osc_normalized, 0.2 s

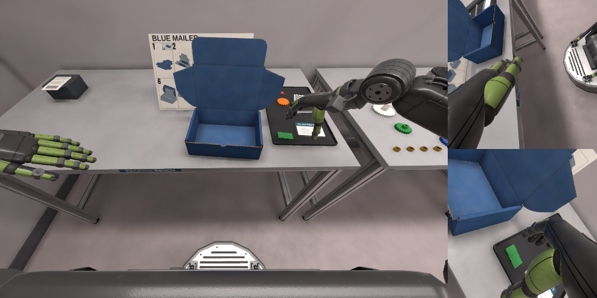R 472 -245 952, 0 0 -100, 86 50 0, 90, tips 15 -6 124, 21 99 125, 4 99 125, -13 100 122, -28 99 105. L 271 416 984, -5 13 -99, -34 93 14, 29, tips 55 -104 74, 27 -143 97, 4 -153 102, -17 -145 98, -40 -122 85. Base. Head 0 52. Camera 96 1 1314, 62 0 -79, 0 -100 0

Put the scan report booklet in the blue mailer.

[-0.036, -0.105, -0.022, 0.002, -0.003, -0.192, -0.88, 0.000, 0.000, 0.000, 0.000, 0.000, 0.000, 0.000, 0.000, 0.000, 0.000, 0.000, 0.000, 0.000, 0.000, 0.000, 0.000, 0.000, 0.000, 0.000, 0.000, 0.000, 0.39, 0.000, 0.000, 0.000, 0.000, 0.000, 0.000, 0.000, 0.000, 0.000, 0.000, 0.000, 0.000, 0.000, 0.000, 0.000, 0.000, 0.000, 0.000, 0.000, 0.000]
